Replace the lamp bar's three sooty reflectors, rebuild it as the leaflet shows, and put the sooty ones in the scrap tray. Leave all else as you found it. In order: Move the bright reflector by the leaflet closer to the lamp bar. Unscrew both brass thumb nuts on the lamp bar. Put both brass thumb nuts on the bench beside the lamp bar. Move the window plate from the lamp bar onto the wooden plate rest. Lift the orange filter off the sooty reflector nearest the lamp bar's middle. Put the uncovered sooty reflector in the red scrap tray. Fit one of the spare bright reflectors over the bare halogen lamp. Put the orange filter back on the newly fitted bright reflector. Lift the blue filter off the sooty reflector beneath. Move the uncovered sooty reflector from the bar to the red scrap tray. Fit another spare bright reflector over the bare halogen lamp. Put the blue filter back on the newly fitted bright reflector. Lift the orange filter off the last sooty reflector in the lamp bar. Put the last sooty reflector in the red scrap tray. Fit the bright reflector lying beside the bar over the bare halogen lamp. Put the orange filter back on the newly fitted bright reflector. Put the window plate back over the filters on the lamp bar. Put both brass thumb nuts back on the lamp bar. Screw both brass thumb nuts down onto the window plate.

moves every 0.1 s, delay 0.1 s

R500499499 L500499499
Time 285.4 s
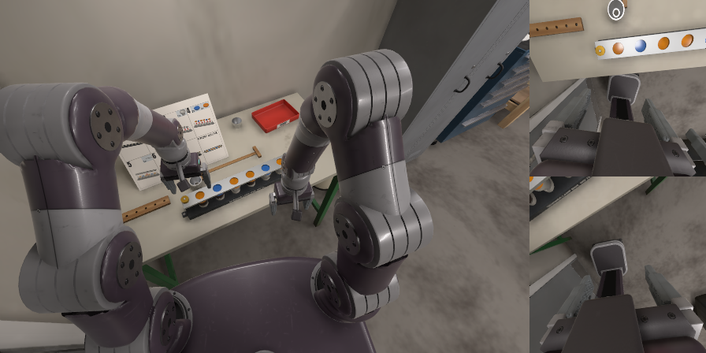C555 R519663333500600499598500518094e527540310 L443649346500600500598500518094e446541299

B503498503
B510493510
B520487520
B531481531
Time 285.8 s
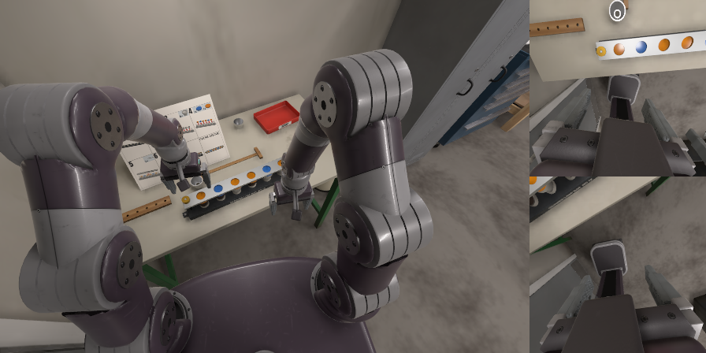C555 R520662334501600500598500518094e528540313 L444648347500600501598500518094e447541301

B540475540
B547471547
B553468552
B557467555
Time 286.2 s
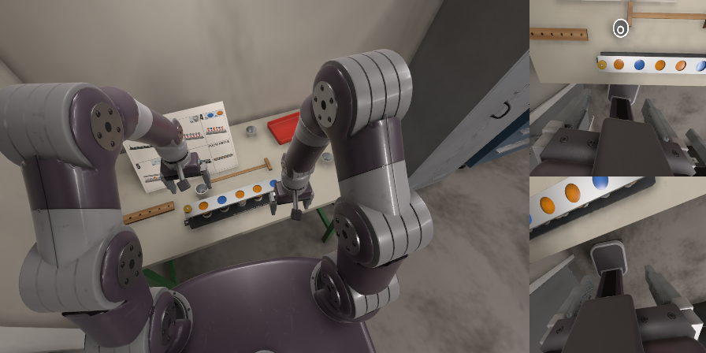C555 R519663334500600499598500518094e527540307 L443648346500600500598500518094e445541297

B558466557
B557467556
B553468553
B548471548
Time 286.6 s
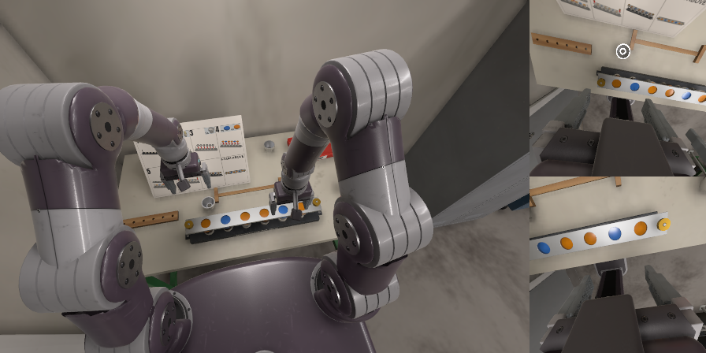C555 R519663333500600499598500518094e527540306 L443649346500600500598500518094e445541296

B541475541
B532480532
B522486522
B511493511
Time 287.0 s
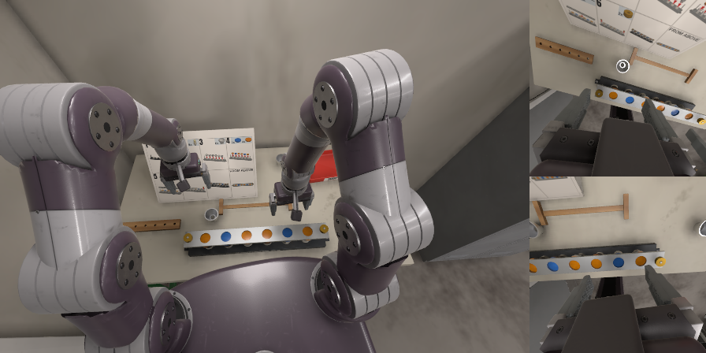C556 R519663332500600499598500518094e527540308 L443649345500600500598500518094e445541296

hold
hold
hold
hold
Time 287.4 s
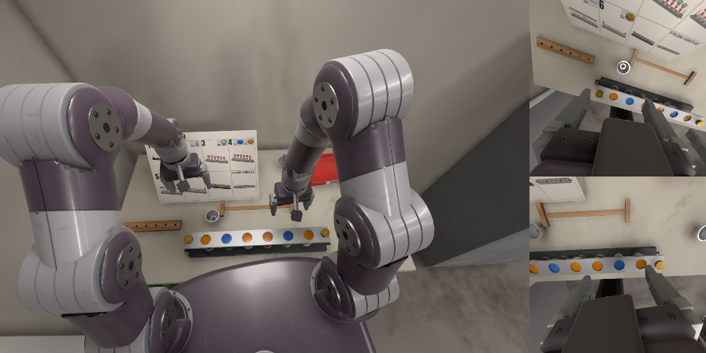C555 R520662333500600499598500518094e528540311 L444648346500600501598500518094e446541299

hold
hold
hold
hold
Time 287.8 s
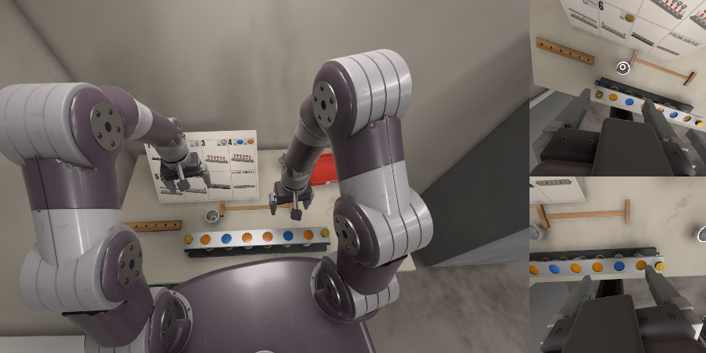C555 R519663333500600499598500518094e527540310 L443649346500600500598500518094e446541298

hold
hold
R508496498500520500494 L504509502500509500492
R517492495500540500488 L508518504500518500483
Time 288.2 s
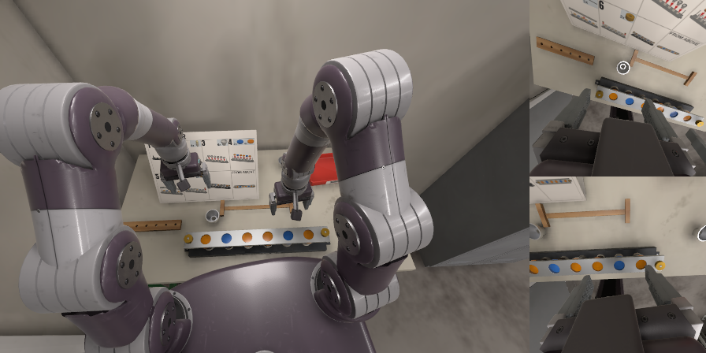C555 R521662333500600499600500508090e528539310 L444650347500600500599500514092e446542300

R521490494500549500500 L511523504500523500500
R521490493500550500494 L511522504500524500493
R521490493501550500500 L510521504500522500500
R520490493500549499494 L508518503501519500500
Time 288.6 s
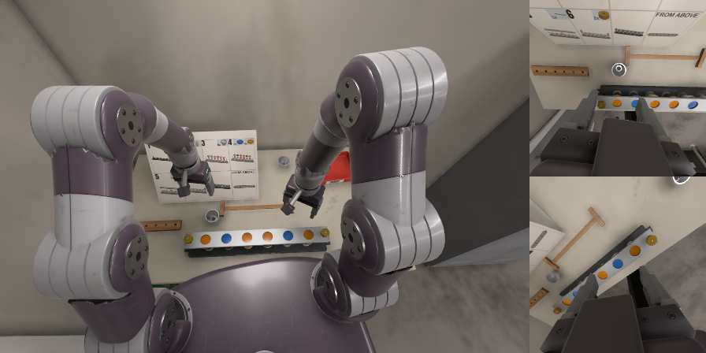C555 R529658331500600500580500440076e534536305 L448660349500600499598500480070e448548307

R520490494500549499500e512495484 L505511501501512499500
R520490493500550500494
R520489493500550500500
R521489493500550499494
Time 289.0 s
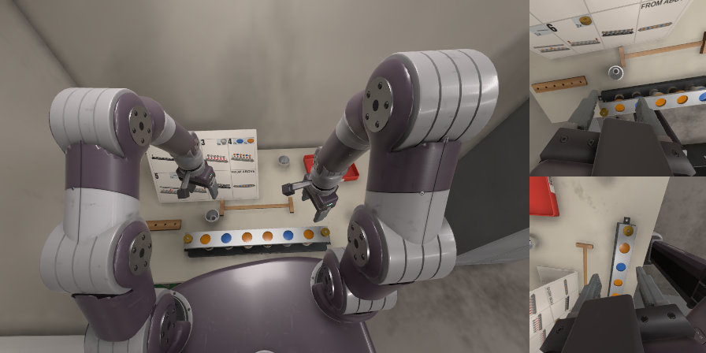C555 R537653328499600500519500402064e539533298 L449662349500600500595500470070e449549308

R521490494500550499500
R520490494500549500493
R520490494500549500500
R520490493500549499495
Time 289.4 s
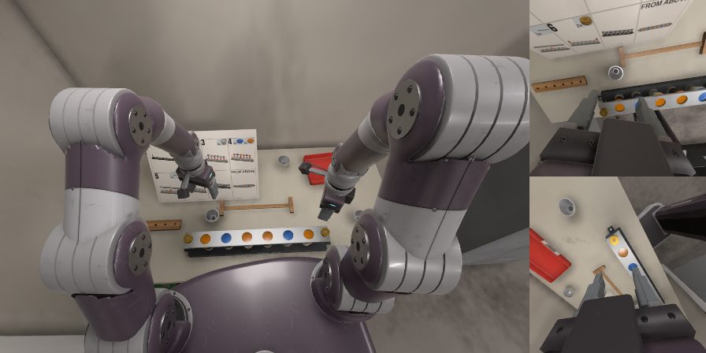C555 R546649326499600500449499414051e542531292 L449662350500600500595500470070e449549308

R520490493500548499500
R518491494500543499500
R511494497500527499500
hold
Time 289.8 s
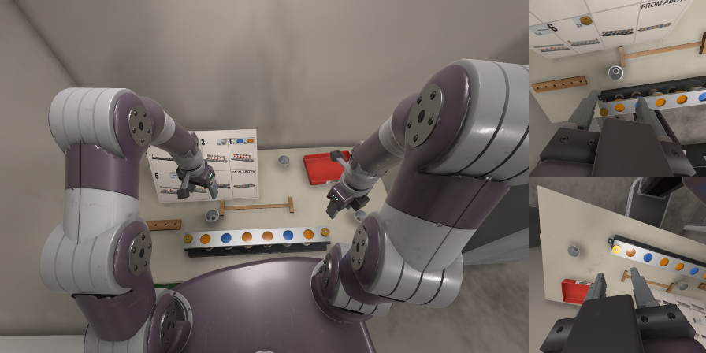C555 R552646324500600500411500455046e544530288 L449662350500600500595500470070e449549308

R501499499
hold
R500499499500500500500
hold
L500499498
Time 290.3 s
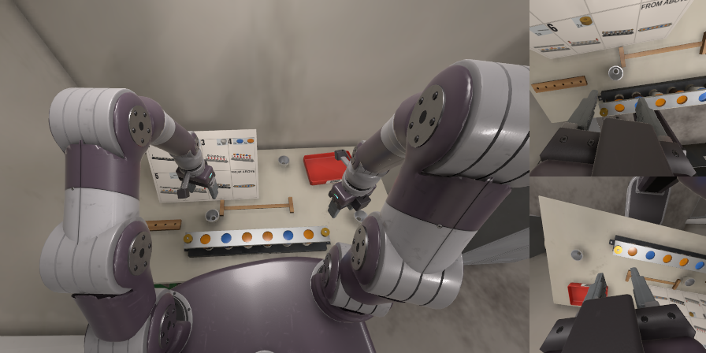C555 R553646324500600500409500458046e544530288 L449662349500600500595500470070e449549308

hold
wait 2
R499501498e500503499 L499500498
R499506498e500507499 L499505498
R500512499e500514499 L500511499
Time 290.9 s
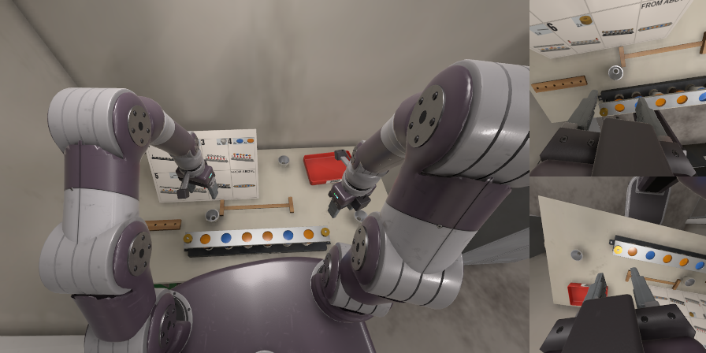C555 R553646324500600500409500458046e544530288 L449661349500600500595500470070e449549308

R500518499e500520499 L500518499e501517503
R500524499e500525499 L500524499e501523503
R500528499e501527503 L500529499e501527503
R500529499e501527505 L500530499e501528503
